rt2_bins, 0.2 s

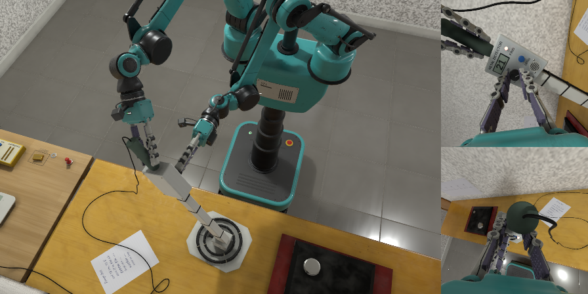R 697 -273 1328, 61 39 -69, -1 -87 -50, 30. L 656 -202 1244, 99 -17 0, -3 -18 -98, 21. Camera 1074 62 2173, -48 -16 -86, -30 95 0

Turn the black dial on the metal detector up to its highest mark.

0 128 128 128 128 128 128 206 128 128 128 128 128 128 175
